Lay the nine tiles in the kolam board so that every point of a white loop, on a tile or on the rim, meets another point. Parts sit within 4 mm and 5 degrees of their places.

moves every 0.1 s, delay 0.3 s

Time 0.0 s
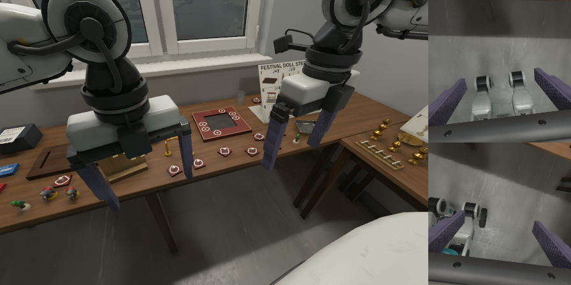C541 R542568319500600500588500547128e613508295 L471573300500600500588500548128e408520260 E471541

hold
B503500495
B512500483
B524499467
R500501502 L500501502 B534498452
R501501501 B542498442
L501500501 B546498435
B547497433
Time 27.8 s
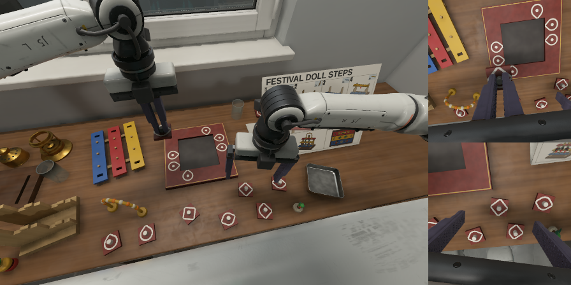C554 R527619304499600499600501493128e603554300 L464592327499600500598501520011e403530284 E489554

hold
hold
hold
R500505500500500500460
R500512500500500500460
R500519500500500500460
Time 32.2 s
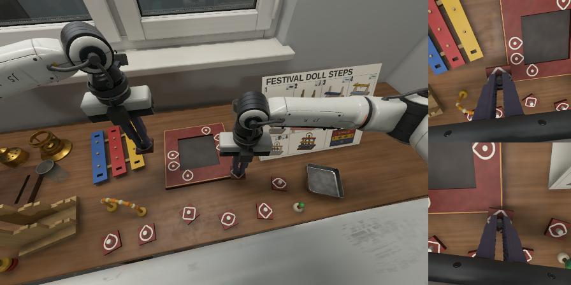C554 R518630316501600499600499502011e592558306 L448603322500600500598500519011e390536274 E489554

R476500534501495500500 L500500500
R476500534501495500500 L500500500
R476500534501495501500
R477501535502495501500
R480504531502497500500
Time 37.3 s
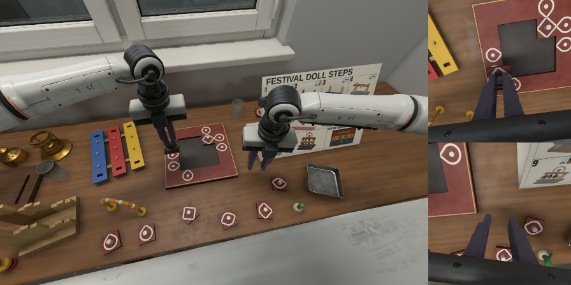C554 R539628315500600500600500493032e612551293 L469616332499600499598501519011e412543288 E489554

R523522492 L535518516
R510528498 L532521515
R502525500 L523525511
R500518500 L514527507
R500509499 L507522504
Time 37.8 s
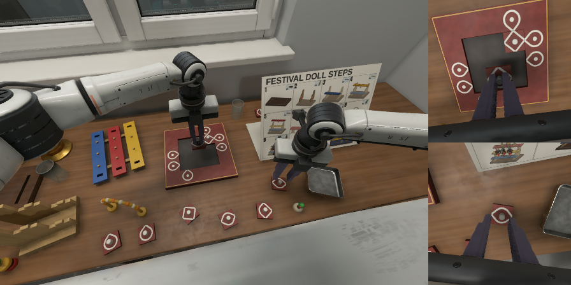C554 R555634310500600500599500487032e623549281 L488624340499600499598501519011e431547292 E489554

R500502500 L504515501
L502508501
hold
hold
hold
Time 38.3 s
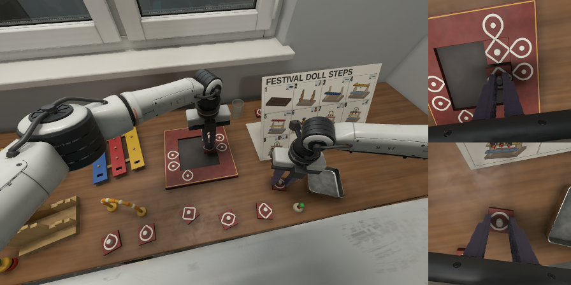C554 R556642309500600500599500487032e622552281 L495636344499600500598501519011e444553291 E489554

R500500500500500500494 L499503500
L499506500
L500507501
L501506501
R500500500500500500494 L501504501
L500502501
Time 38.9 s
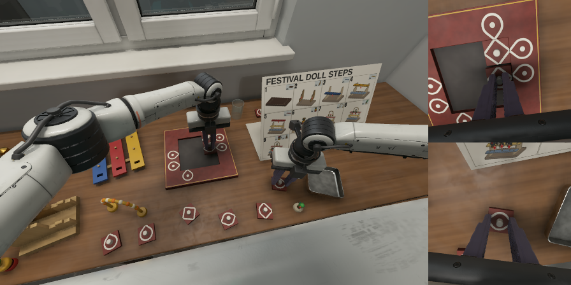C554 R556642309500600500599500487031e622552282 L495638344500600500598501519011e445554291 E489554

R500500500500500500494 L500501500
hold
R500500500500500500495
hold
R500500500500500500497 L500500500500500500521
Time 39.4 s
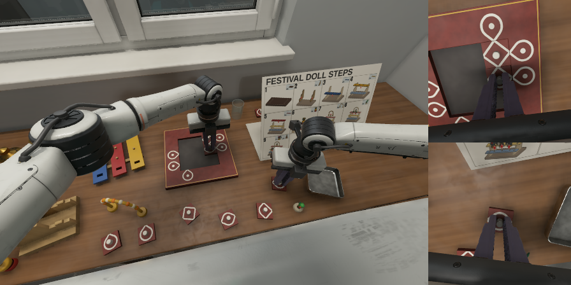C554 R556642309500600500599500487014e622552282 L496640344500600500598500519011e446555291 E489554

hold
R500500500500500500497 L501500501
R500500500500500500497
R500500500500500500497
R500500500500500500497
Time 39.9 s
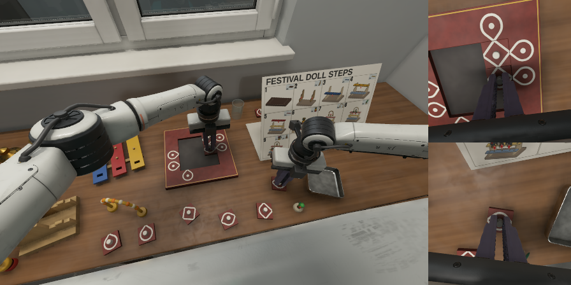C554 R556642309500600500599500487011e622552282 L496640344499600500598501519022e446555291 E489554

R500500500500500500497
R500500500500500500497
R500500500500500500497
R500500500500500500497
R500500500500500500497
R500500500500500500497
R500500500500500500497 L500495500
R500500500500500500497 L500488500500499500500
R500500500500500500497 L500480499500496500500
R500500500500500500497 L499476496500492500500
R500500500500500500497 L494477486499487500500
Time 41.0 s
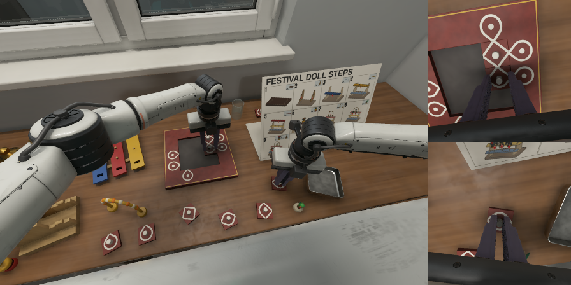C554 R556642309500600500599500487011e622552282 L496638345499600500598501519032e445554291 E489554

R500500500500500500504 L490481476499484500500
L487487470500482500500
R500499500 L486492467500482500500
R500493500 L486495466499482500500
R500485500 L486497466498482500500
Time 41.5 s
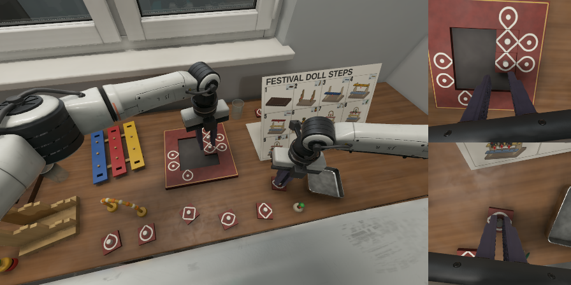C554 R556642309500600500599500487011e622552282 L493627337499600500592500540032e436549292 E489554

R498476500 L486497465499483500500
R493470501 L486497465499483500500
R479475506500498500500 L486497465499482500500
R465484511500495500500 L486497466499482500500
R459492515500494499500 L486497466499483500500
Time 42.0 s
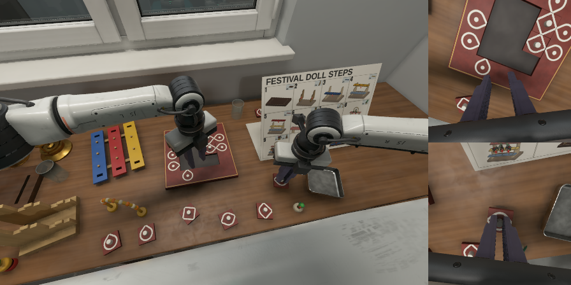C554 R555632310500600500599500487011e623549281 L484624317500600501571500570032e415549288 E489554

R457497516500495500500 L486497466499483500500
R456499515500495500500 L486497465499482500500
R457499515501494500500e462505527 L485497465499482500500
R458499517501494501500 L483497467499482500500
R459499520500495501500 L481497469499483500500
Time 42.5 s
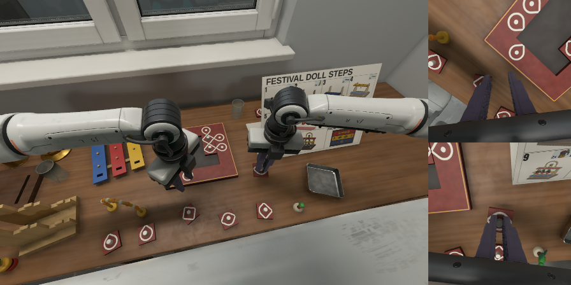C554 R535628316500600499600500495011e609553295 L477622300500600501546499589032e405550283 E489554

R461500524500495500500 L478499472499483500500
R463500528501494500500 L474502475499482500500
R464499529501494501500 L472503477499482500500
R464499529501495501500 L471504478499483500500
R464500529501495501500 L472509480499483501500
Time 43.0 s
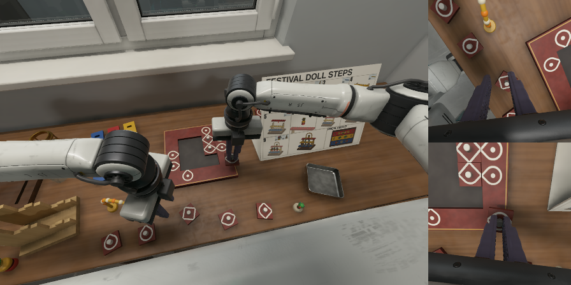C554 R511628329501600499600499507011e582556310 L464622281501600500510500599032e389552271 E489554

R464501529501494500500 L474516483499483501500
R464501530501495500500 L482524488500483500500
R465502529502497501500 L490531493500484500500
R472510523 L496532497500490500500
R482518517 L499528499500497500500
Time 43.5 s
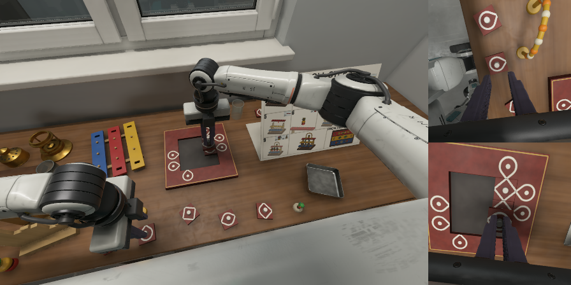C554 R491628345501600499598499517011e558554314 L451629271501600500477500597032e377554255 E489554

R491520509501500500500 L500520500
R498517503 L500514500e502502502
R501510501 L501507500e502500503
Le501500501
hold
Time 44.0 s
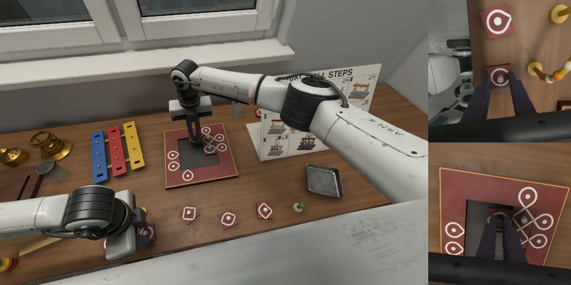C554 R481635352501600500598499518011e543556312 L449642270500600499468501595032e378560252 E489554

hold
R500503501 L500500501500500500494
R500505501 L500500502
R499506501
R499506501
R500505501 L500500500500500500494
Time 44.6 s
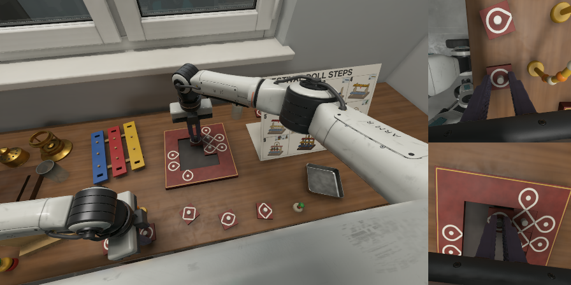C554 R482637353500600500598499518011e543557311 L449643271500600500468501595032e378560253 E489554

hold
R501501501 L500500500500500500494
hold
L500500500500500500495
hold
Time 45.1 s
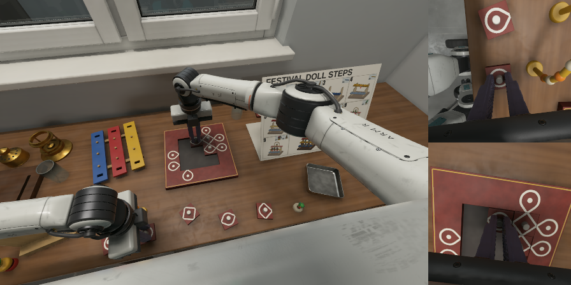C554 R482640353500600500598500518011e542558311 L449643271500600500468501595015e378560253 E489554

L500500500500500500497
R500499500500499500500
L500500500500500500497
R501500500 L500500500500500500497
L500500500500500500497
R500500500 L500500500500500500497
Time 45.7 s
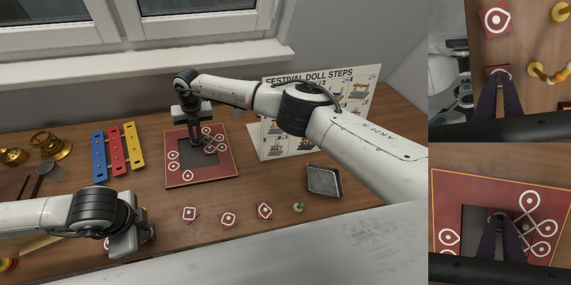C554 R482640354500600500598500519011e542558311 L449643271500600500468500595012e378560253 E489554

L500500500500500500497
R500500500500500500521 L500500500500500500497
L500500500500500500497
L500500500500500500497
L500500500500500500497
L500500500500500500497
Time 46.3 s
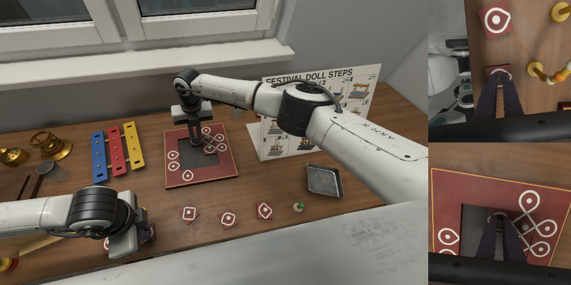C554 R482640354500600500598499519011e542558311 L449643271500600500468500595012e378560253 E489554

L500500500500500500497
L500500500500500500497
L500500500500500500497
L500500500500500500497
L500500500500500500497
L500500500500500500497
R500499500 L500500500500500500497
R500493500 L500500500500500500497
R500486500 L500500500500500500497
R503479498 L500500500500500500504
R508475494 L500499500
R519480487500502500500 L500494499
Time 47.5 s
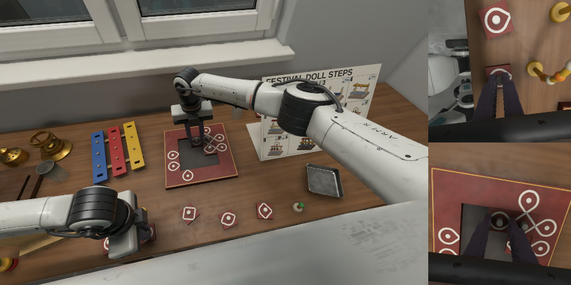C554 R482638354500600500598500519032e543557312 L449643271500600500468500595012e378560253 E489554

R530490479499503500500 L499487499500501500500
R536498475499503500500 L499480500500505500500
R536501474499504500500 L500474500500509500500
R535502473499504500500 L500467501500513501500
R535502473499504500500 L500463503499517501500
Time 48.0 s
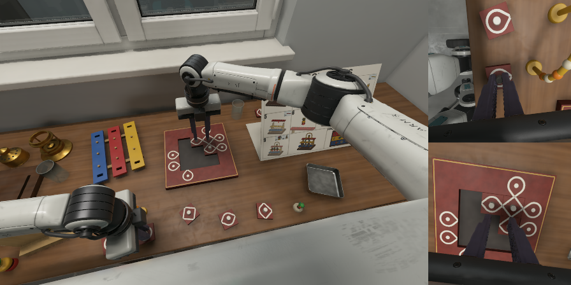C554 R490628348500600501599500517032e557554314 L449640271501600500469500595011e377559253 E489554

R535503473499504499500 L502466511499519500500
R534503473499504499500 L504472520500519500500
R532502472499503500500 L504483529500518500500
R530501470498503500500 L505492535500518500500
R526502466498504499500 L505496538500519500500
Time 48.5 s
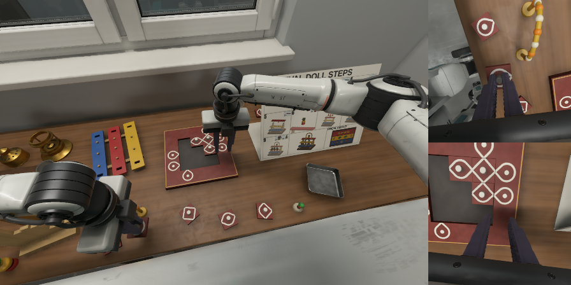C554 R511629332500600501600500509032e585555309 L450621274500600499499501600011e377548258 E489554

R522503463499504499500 L505498538501519500500
R520503461499504500500 L506499538501518500500
R520503461499503500500 L506499539501518500500
R520503462500503500500 L507501539501519500500
R520503462499504500500 L508503538501519500500
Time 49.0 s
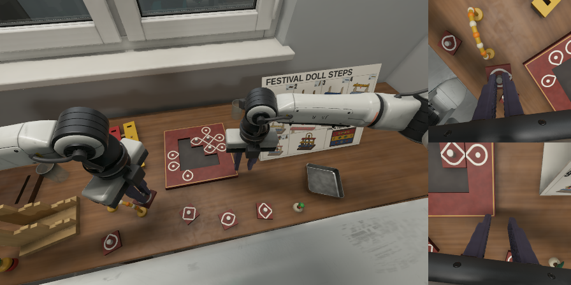C554 R526630313500600500600500502032e601556301 L453617294500600499535501594011e384545267 E489554

R520505462499503499500 L510504537501519500500e521497519
R519508464 L512506537501519500500
R513516475499501500500 L512507536501518500500
R506524487 L512508535501518500500
R502523494 L512508536501519500500
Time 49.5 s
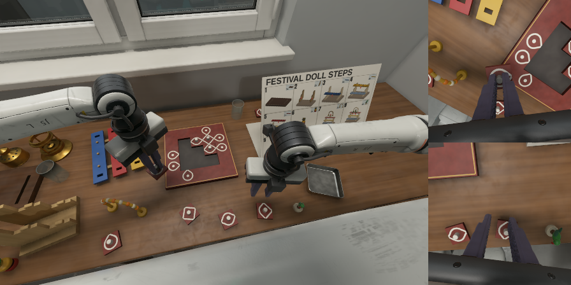C554 R536632294500600500600500496032e610556293 L457618313500600499563501578011e392544276 E489554

R500516498 L512508536501519500500
R500508499 L513508536501518500500
R500503500 L513508535501518500500
L512511534501519500500
L510516531501518500500
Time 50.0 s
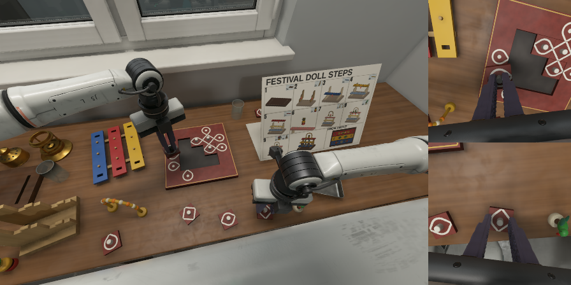C554 R539642287500600500600500495032e613560289 L464622333500600499586501551011e407545285 E489554

L506521521502512500500
L503525511502506500500
L500522504
L500516500
L500508500
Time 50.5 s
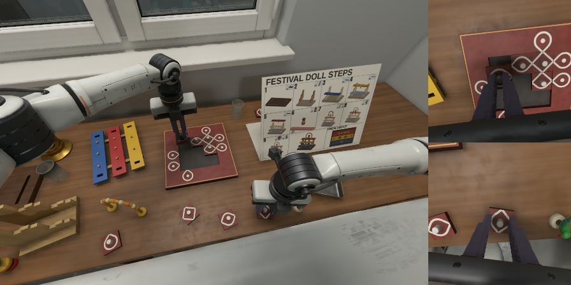C554 R539642287500600499600500495032e613560288 L470630349500600499598500522011e425549290 E489554

hold
hold
R501500500500500500494 L500503500
L500505500
L500506500
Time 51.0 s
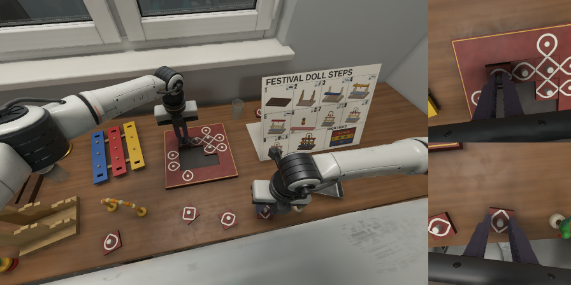C554 R539642287500600500600500495032e613560288 L470637351500600500598500520011e428553290 E489554

L500506500
R500500500500500500494 L500505501
L500503502
R500500500500500500494
hold
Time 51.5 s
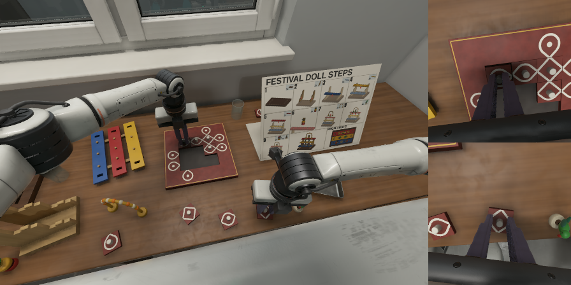C554 R539642287500600500600500495026e613560288 L470640351500600500598500520011e429554290 E489554

R500500500500500500495 L500500500
hold
R500500500500500500497 L500500500500500500521
hold
R500500500500500500497
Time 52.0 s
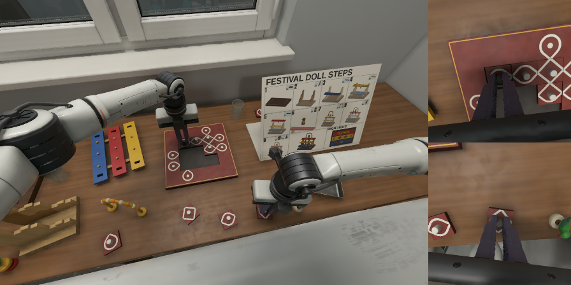C554 R539642287500600500600500495011e613560288 L470641351500600500598500520011e430554290 E489554

R500500500500500500497
R500500500500500500497
R500500500500500500497
R500500500500500500497
R500500500500500500497
R500500500500500500497
R500500500500500500497 L500499500
R500500500500500500497 L500494500
R500500500500500500497 L499486499
R500500500500500500497 L500478495
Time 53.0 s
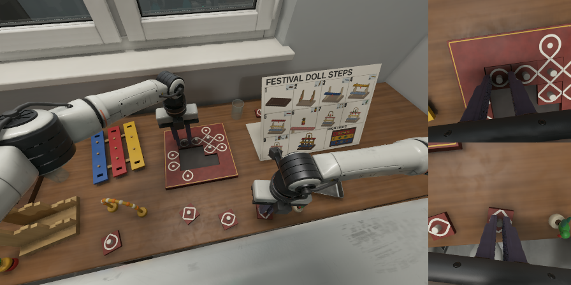C554 R539642287500600500600500495011e613560288 L470641351500600500598500520032e430554290 E489554

R500500500500500500497 L501475488
R500500500500500500497 L500482475499499500500
R500500500500500500497 L498491462499497500500
R500500500500500500504 L498498457500496500500
L499500456499496500500
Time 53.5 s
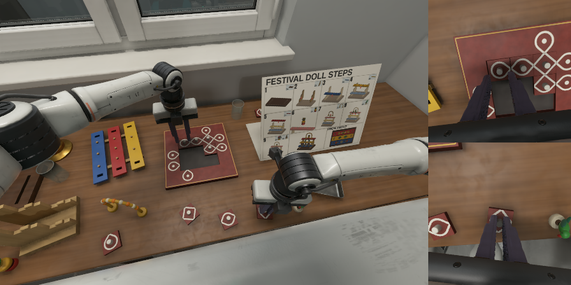C554 R539642287500600499600500495011e613560288 L470632349500600501598500520032e424550290 E489554

L500501455499496500500
L500502454499496500500
L499502454499496500500
L499501455498496500500
L500501456498496500500
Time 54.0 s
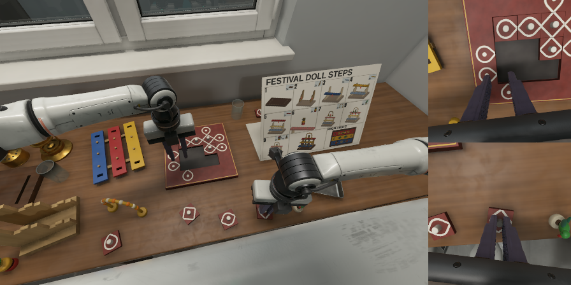C554 R539642287500600499600500495011e613560288 L470630323499600501596500527032e405549283 E489554

R500499500 L500502455499496500500
R500494500 L499502455499496500500
R500487500 L498502456499496500500
R498480502500505500500 L494502458499496500500
R493476505500510500500 L487502460499495500500
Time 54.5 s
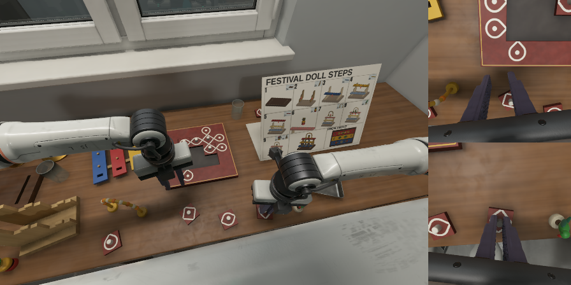C554 R539642287500600499600500495011e613560288 L469630298500600500594500534032e397551278 E489554

R483480514500514500500 L475503468499495500500
R474488521500516499500 L465504477499496500500
R470493525500517499500 L460504482499496500500
R470494526501517500500 L459503485500496501500
R470495526501517501500 L459502487500496501500
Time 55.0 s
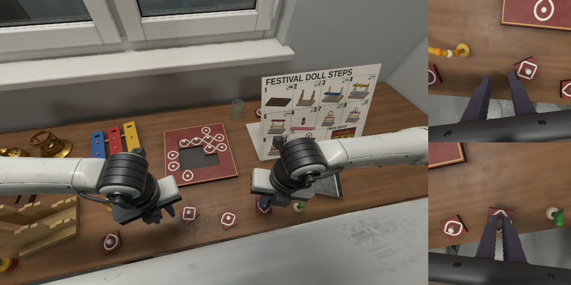C554 R536632290499600500598501482011e611558292 L463631279500600500591500542032e388553270 E489554

R469495525500517501500 L458502487499497500500
R469495525500517500500 L457504486499498500500
R470496525501517500500 L459506486
R469497525501517500500 L469513489
R468498525501517501500 L480519493
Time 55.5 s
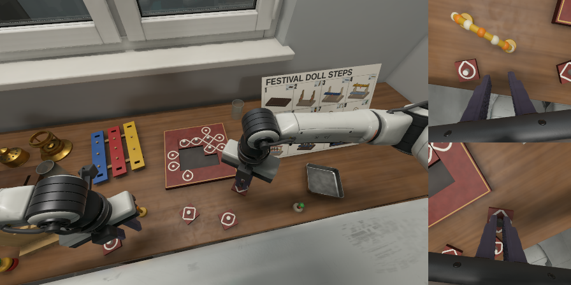C554 R519629304500600499587500451011e594562303 L440633270500600500588500548032e371548246 E489554

R468499525501517501500 L490520497
R468500525501517500500 L496516499
R468500524501517500500 L500508500
R467501523501517501500
R467500524501517501500 L500500500
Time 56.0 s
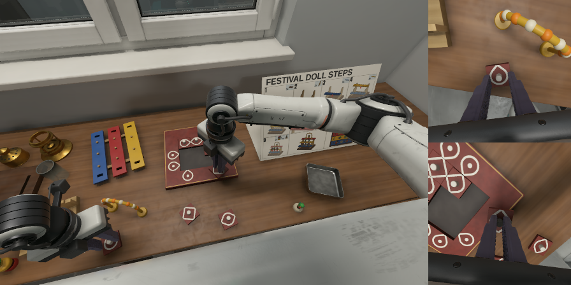C554 R502628318500600499566499425011e576564309 L425640266500600499587501549032e365545229 E489554

R467499525501517501500 L500500500
R467500525501517500500
R470503523501517500500
R477511517502512501500
R486518511502507501500
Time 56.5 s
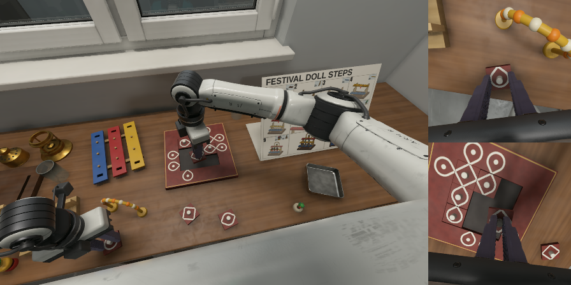C554 R483628331500600499538499407011e556563311 L425643266499600499587501549032e366546230 E489554

R494519506
R498515502
R500508500
R501502500500500500500
R501500500
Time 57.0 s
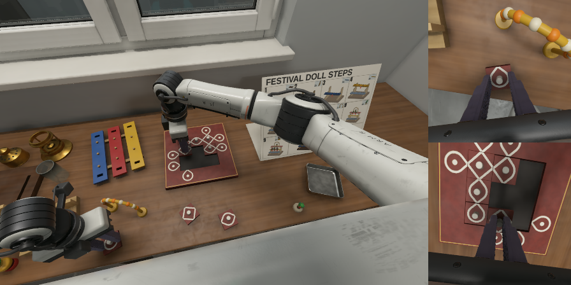C554 R473635339500600500519500402011e541563309 L425643266499600499587501549032e366546230 E489554

hold
R500501500 L500500500500500500494
R499503500
R499506499
R499507499
R498506500
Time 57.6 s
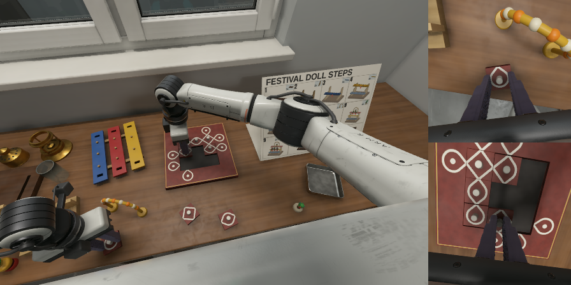C554 R473637339500600500519500402011e541564308 L425643266499600499587501549032e366546230 E489554

R498504501 L500500500500500500494
R498503502
L500500500500500500494
hold
L500500500500500500495
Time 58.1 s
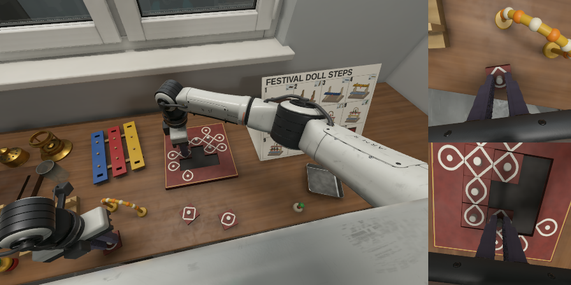C554 R472640339500600500519500402011e540565308 L425643266499600499587501549020e366546230 E489554

hold
R499500500500500500521 L500500500500500500497
hold
L500500500500500500497
L500500500500500500497
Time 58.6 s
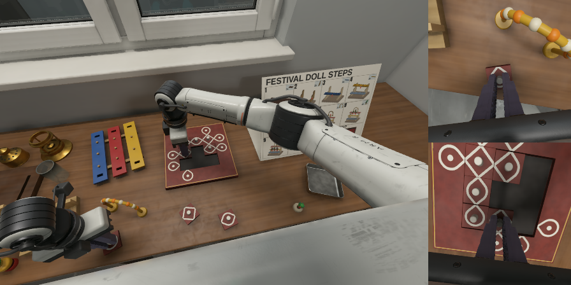C554 R472640339501600500519500402011e539565308 L425643266499600499587501549012e366546230 E489554

L500500500500500500497
R501500500 L500500500500500500497
L500500500500500500497
L500500500500500500497
L500500500500500500497
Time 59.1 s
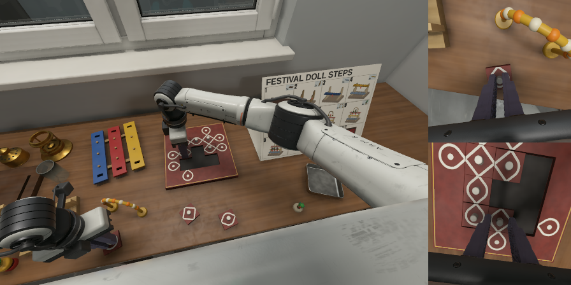C554 R471640339501600500519500402032e539565307 L425643266499600499587501549012e366546230 E489554

L500500500500500500497
L500500500500500500497
R500499500 L500500500500500500497
R500493500 L500500500500500500497
R500486499 L500500500500500500497
R501479495500498500500 L500500500500500500497
R502475487500496500500 L500500500500500500497
R504483472499492500500 L500500500500500500497
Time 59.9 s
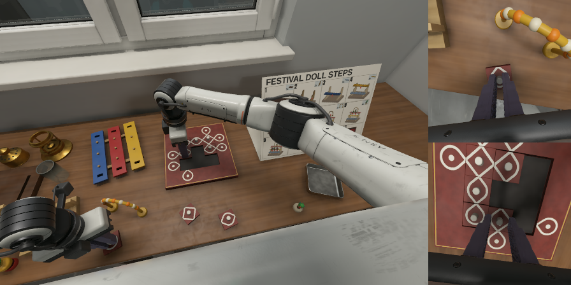C554 R472638339501600500519500402032e539564308 L425643266499600499587501549012e366546230 E489554

R506494460499489500500 L500500500500500500504
R507500455499487500500e517512498
R507500454499487500500e514512497
R507500454499487500500e510510497
R507501454499487500500
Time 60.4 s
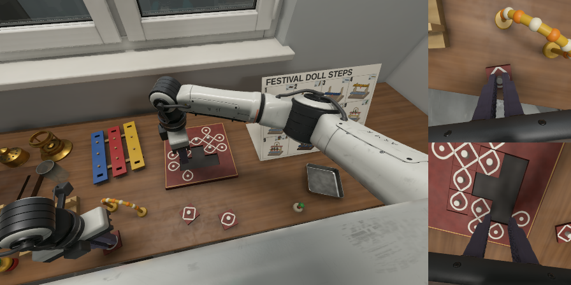C554 R474630323500600500535500406032e548565310 L425643266500600499587501549011e366546230 E489554

R507501454499488499500
R507501454499488499500
R506503454499487500500
R506508458499488500500
R504519472499493499500
